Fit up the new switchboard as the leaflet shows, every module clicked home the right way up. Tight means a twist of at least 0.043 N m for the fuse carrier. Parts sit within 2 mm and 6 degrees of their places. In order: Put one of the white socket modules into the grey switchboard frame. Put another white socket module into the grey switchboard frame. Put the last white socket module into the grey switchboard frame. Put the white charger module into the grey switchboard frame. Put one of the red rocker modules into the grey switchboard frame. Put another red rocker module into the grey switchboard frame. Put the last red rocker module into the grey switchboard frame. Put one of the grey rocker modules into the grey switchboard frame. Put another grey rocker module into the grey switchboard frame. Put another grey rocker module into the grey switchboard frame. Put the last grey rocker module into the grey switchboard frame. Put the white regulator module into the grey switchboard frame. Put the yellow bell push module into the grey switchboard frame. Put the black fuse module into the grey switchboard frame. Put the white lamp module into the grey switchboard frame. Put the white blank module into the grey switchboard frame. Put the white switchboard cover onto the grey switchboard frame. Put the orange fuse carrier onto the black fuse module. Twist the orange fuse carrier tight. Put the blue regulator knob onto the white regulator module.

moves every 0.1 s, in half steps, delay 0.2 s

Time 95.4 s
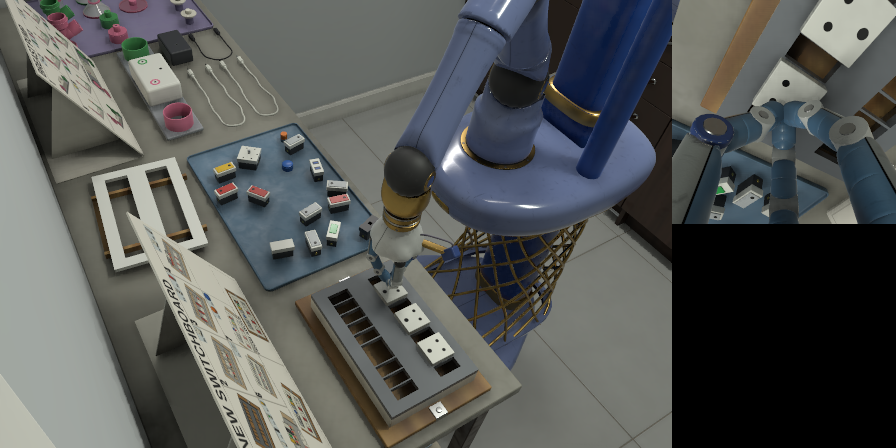C547 R537710410500600500418500443000t500493647i506503647m494503647e575596460

R469480580500466500500t500499499i502501499m499501499
R468484583502466499500t500494500i506504500m495503500
R467490586502466499500t500497500i503502500m497502500
R468494585502466499500t500492500i507504500m492504500
R468496583502466499500t500498500i502501500m497502500
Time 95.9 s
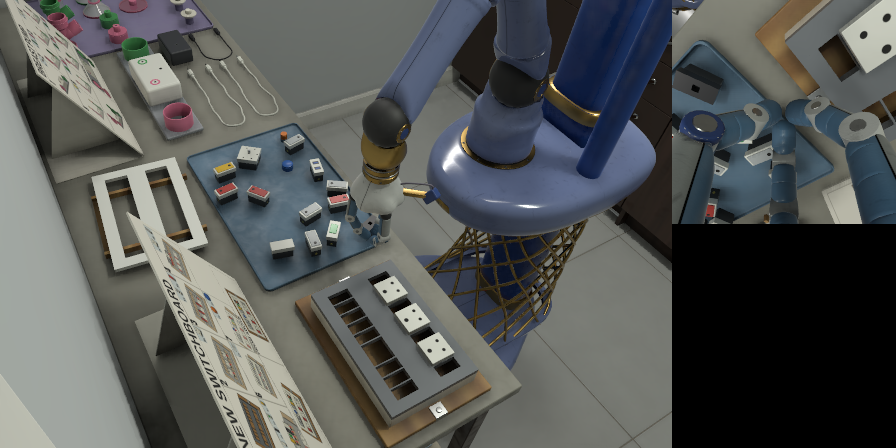C547 R529704431500600499438500422007t500488646i510506646m491505646e575590473

R467498581500466500500t500494500i506504500m494504500
R467500581501466502500t500490500i509505500m491505500
R467500581503466501500t500489500i510506500m490506500
R468502583502466499500
R468506583502466499500
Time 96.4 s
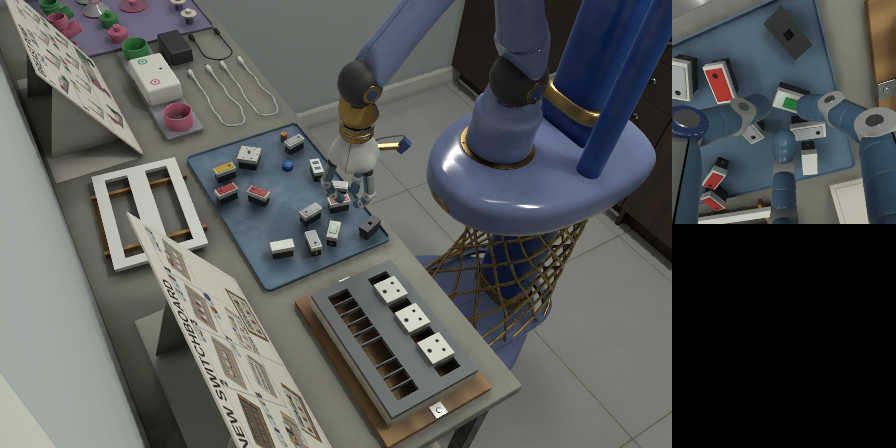C547 R520704454500600499467499406027t500478646i518511646m482511646e575588484

R469508582502466499500
R470510584501466502500
R468512585501466502500
R468518585500466500500
R469526580502466499500
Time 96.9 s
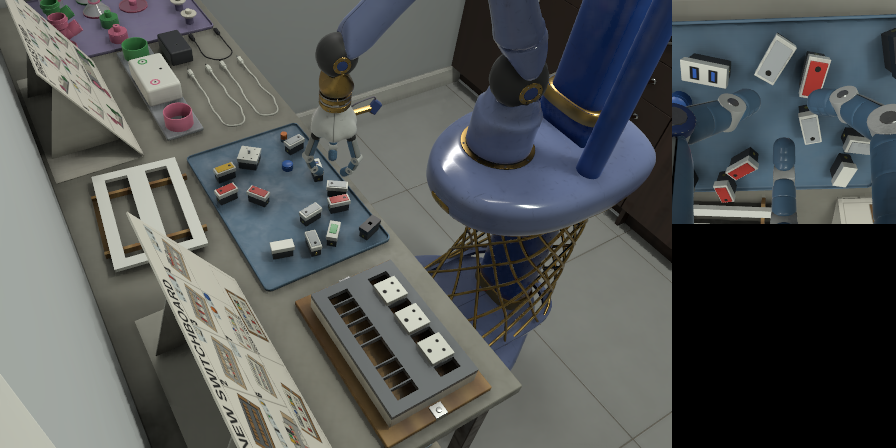C547 R512706478501600499499499400039t500473646i524514646m476514646e571588491

R477530564503472501500
R486532545501482502500
R492528523501490502500
R495520509
R499512503
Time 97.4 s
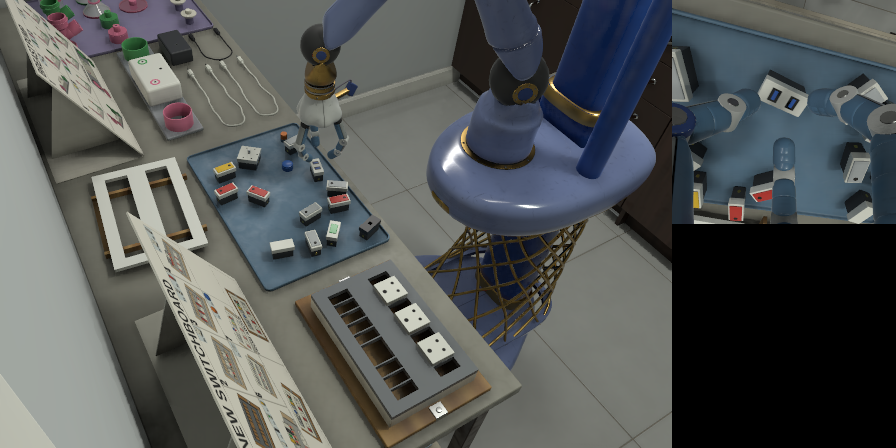C547 R506714496501600500524499403039t500472646i524514646m476514646e562592498

hold
hold
hold
R499504498500498500500
R497510497499496503500
R497516497
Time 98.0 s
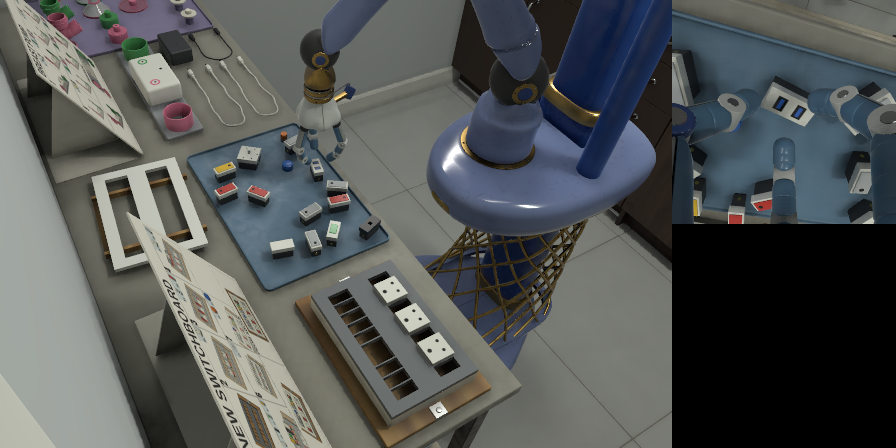C547 R506716496501600500525500403039t500472646i524514646m476514646e560593498

R499520498
R499520498
R500518500
R501514502
R501510502
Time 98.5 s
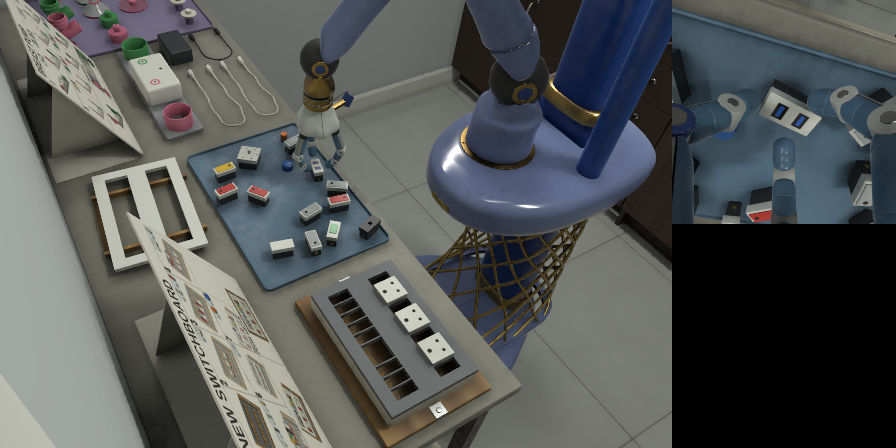C547 R505721496500600500527500404039t500472646i524514646m476514646e557595498

R500506500
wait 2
Rt500502500i498499500m502499500
Rt500504500i496498500m504498500
hold
Rt500504500i496498500m504498500
